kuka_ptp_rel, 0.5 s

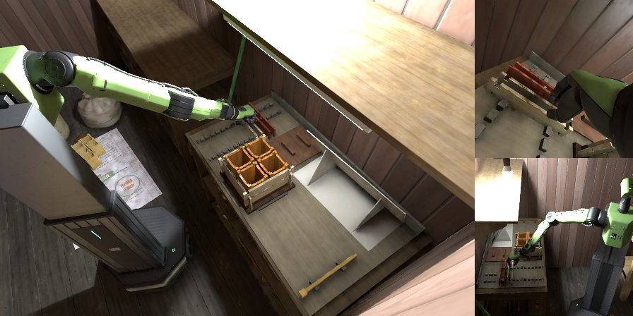R joints -37 64 68 -28 107, 240 -721 96, 7 -20 -98, 42 -88 21, 14, tips 15 32 124, 24 61 125, 6 61 125, -10 40 66. Torso joints 897. Base. Camera -692 -626 1054, 60 -1 -80, -12 -99 -8

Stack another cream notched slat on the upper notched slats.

PTP_REL {A1 1.60, A2 -1.70, A3 -2.43, A4 1.80, A5 -0.68}
GRIP(14.0)
